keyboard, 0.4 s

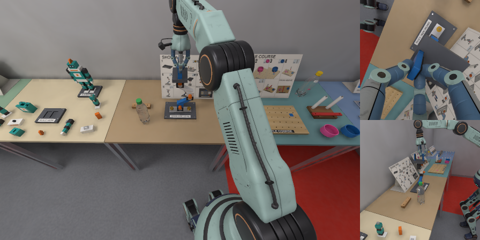R 2 408 598, 0 99 -12, -1 12 99, 7, tips 0 -19 151, 6 4 146, -7 3 146. Base. Camera 780, 0 82 58, 100 0 0

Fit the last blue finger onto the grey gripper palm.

> d2 f8 x7
